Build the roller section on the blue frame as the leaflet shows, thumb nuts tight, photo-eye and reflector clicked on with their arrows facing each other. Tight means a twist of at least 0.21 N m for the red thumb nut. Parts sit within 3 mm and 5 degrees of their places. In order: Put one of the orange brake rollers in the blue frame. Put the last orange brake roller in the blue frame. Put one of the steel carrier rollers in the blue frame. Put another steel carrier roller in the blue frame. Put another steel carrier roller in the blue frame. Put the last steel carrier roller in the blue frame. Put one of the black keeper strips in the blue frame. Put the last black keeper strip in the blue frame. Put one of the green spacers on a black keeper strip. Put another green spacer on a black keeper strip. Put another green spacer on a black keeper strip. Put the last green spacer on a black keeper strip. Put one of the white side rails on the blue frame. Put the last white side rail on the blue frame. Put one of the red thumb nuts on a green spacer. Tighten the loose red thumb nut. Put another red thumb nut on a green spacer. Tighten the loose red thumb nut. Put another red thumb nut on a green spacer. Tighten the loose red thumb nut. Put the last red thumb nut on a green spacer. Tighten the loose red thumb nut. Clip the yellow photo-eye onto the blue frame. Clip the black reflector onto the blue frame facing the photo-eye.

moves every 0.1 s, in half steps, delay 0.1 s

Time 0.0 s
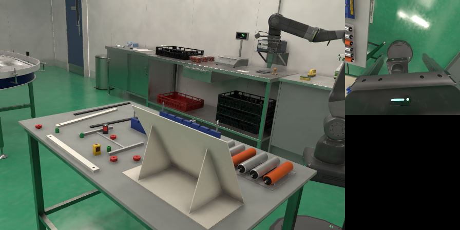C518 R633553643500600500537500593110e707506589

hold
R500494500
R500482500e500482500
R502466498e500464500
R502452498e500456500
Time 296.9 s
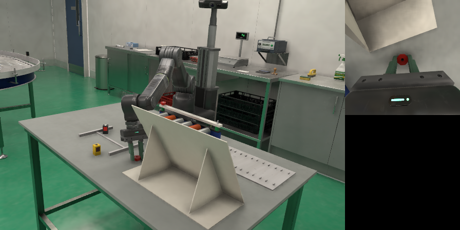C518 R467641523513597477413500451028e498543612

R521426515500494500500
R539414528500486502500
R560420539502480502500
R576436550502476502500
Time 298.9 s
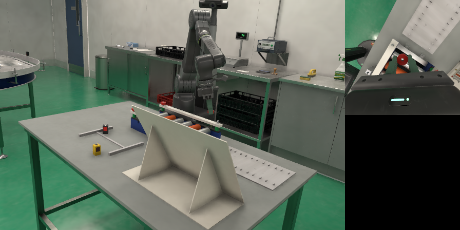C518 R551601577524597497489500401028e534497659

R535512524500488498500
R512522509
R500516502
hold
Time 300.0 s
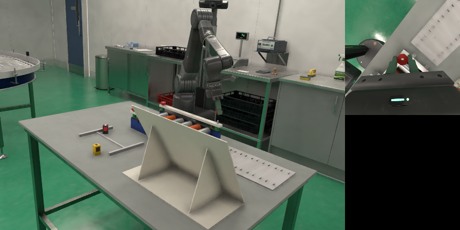C518 R560604582526597500499500400028e537496661

hold
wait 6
R498516502
R498532502
R500534502
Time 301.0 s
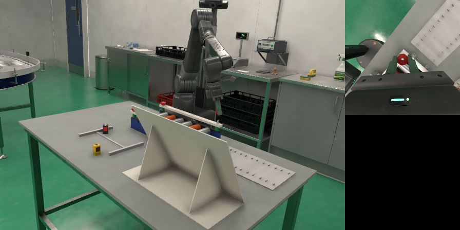C518 R560605582526597499499500400028e537497660

R500528502
R498522502
R498518502
R498518502
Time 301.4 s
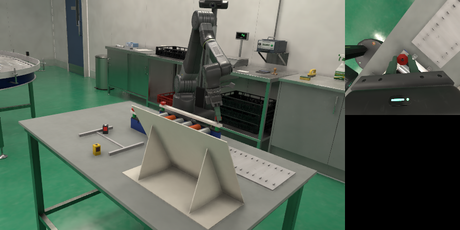C518 R560612582526597500499500400028e538499656

R498518502
R498512502
R500504502500500500500
hold
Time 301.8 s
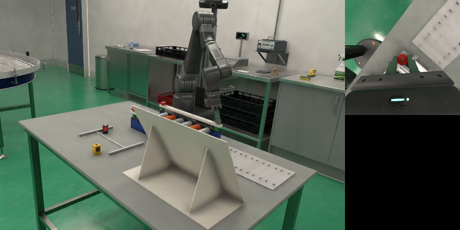C518 R560615582526597500499500400028e539500655

hold
R498500502
hold
hold
hold
R498498502
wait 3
R498498502500500500514
R498498502500500500512
hold
hold
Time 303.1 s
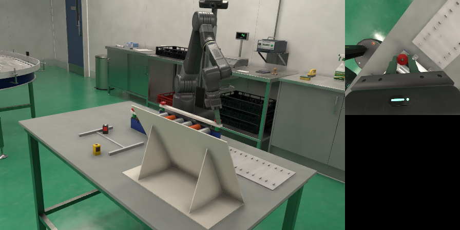C518 R560615582526597500499500400028e539500655

hold
hold
R500500502500498500500
R500500500498494502500
R500498500496486504500
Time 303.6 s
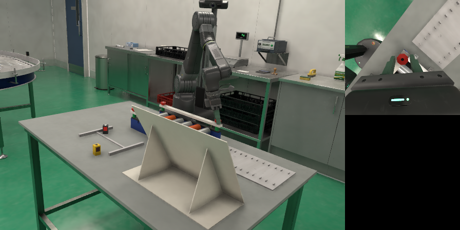C518 R560615582526597500500500400040e539500655

R500498502494476508500
R500498502492470510500
R500498502493466512500
R498498502493464512500
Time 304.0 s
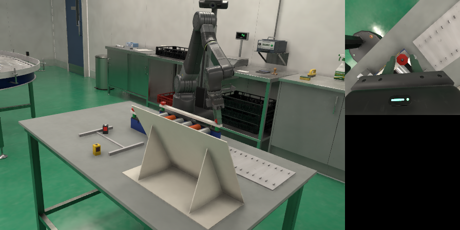C518 R560615582521598500516497401040e540500655

R498498502495464512500
R498500502495466512500
R500502502497466512500
R500502502497466512500
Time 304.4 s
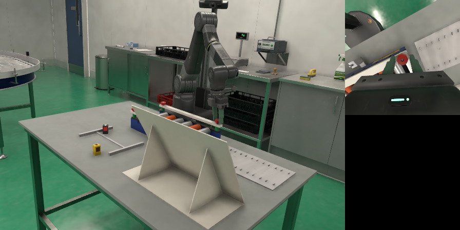C518 R560615582511599500542495410040e542500655

R498502500496466510500
R498500502498468510500
R498500502500474508500
R498500502500484506500
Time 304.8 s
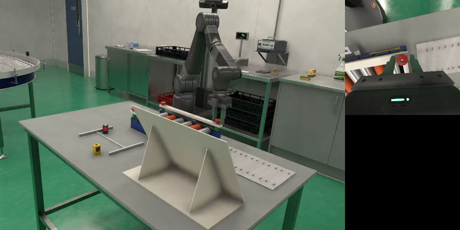C518 R560615582503600500564498423040e545500655

hold
R500498502500498500500
R500498502500498500482
hold
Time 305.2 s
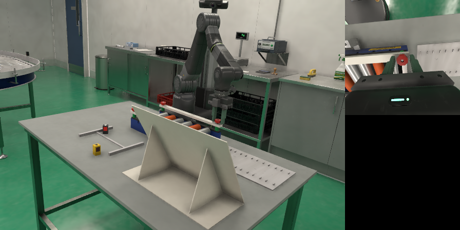C518 R560615582500600500570500429040e545501655

R498500500
hold
hold
hold
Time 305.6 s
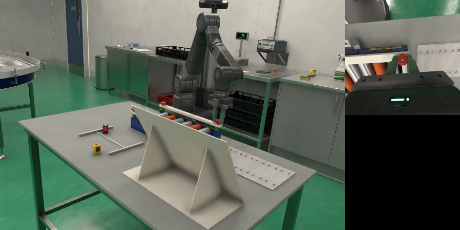C518 R559616582500600501570501429029e545501654

hold
hold
R500498500498546498500
R500498500498590500500
R500498500498606500500
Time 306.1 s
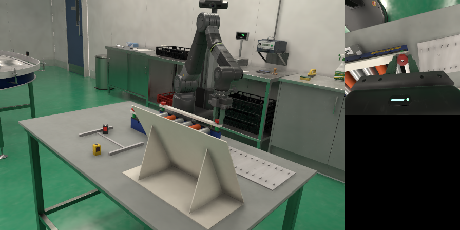C518 R559616582500600500552500415028e545501655

R500498500498606500500
R500498500500606500500
R500498500498606500500
R500498502498606500500
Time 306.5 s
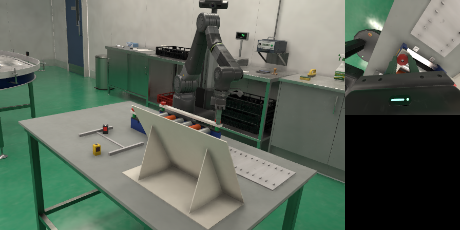C518 R559616582500600500475500403028e545501654

R500498502500606500500
R500498502500606500500
R500498502498606500500
R500498502500606500500
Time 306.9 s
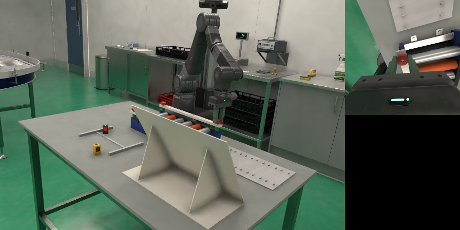C518 R559616582500600500413500451028e545501655

R500498502500606500500
R500498502500606500500
R500498502500606500500
R502498502500606500500
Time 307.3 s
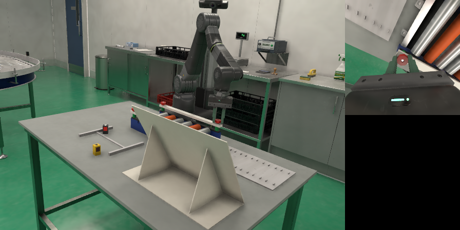C518 R559616582500600500404500529028e545501654

R502498502500604500500
R502498502500604500500
R502498502500606500500
R502498502500606500500
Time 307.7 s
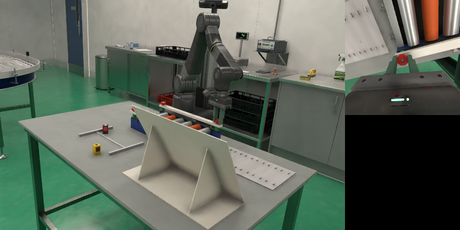C518 R559616582500600500454500589028e545501654

R502498502500606500500
R502498502500606500500
R502498502500606500500
R502498500500606500500
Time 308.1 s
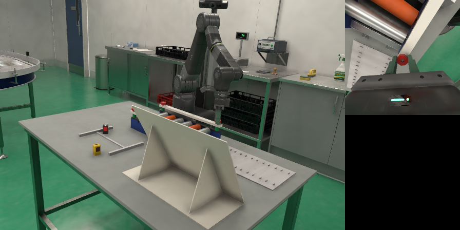C518 R559616582500600500532500595028e545501655

R502498500500598500500
R502496500500562500500
hold
hold
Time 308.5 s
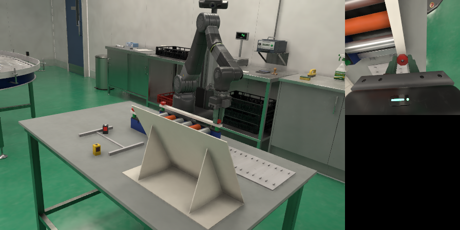C518 R559616582500600500578500562028e545501654

hold
R500498502500500500500
hold
hold
hold
R498498502500500500500
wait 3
R500498502500500500514
R500498502500500500509
hold
hold
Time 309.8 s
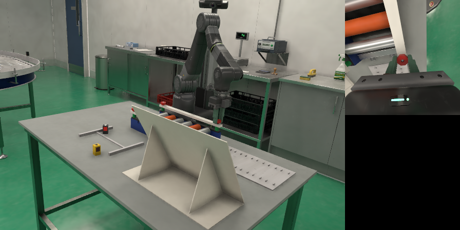C518 R559616582500600500579500562028e545501655

hold
hold
R498500502500488500500
R500498500500446500500
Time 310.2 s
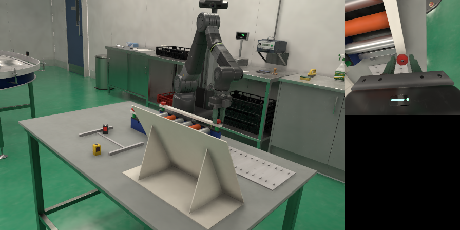C518 R559616582500600500578500563037e545501655

R500498500500406500500
R500498500500390498500
R500498502500388498500
R500498502500388500500
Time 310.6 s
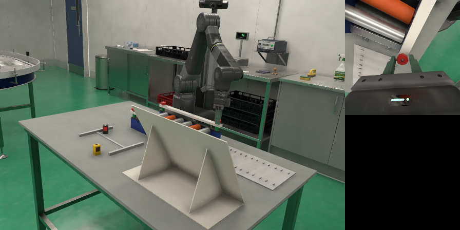C518 R559616582500600500520500598037e545501655

R498498502498388500500
R498500500500388500500
R498498502500386500500
R500500502500386500500
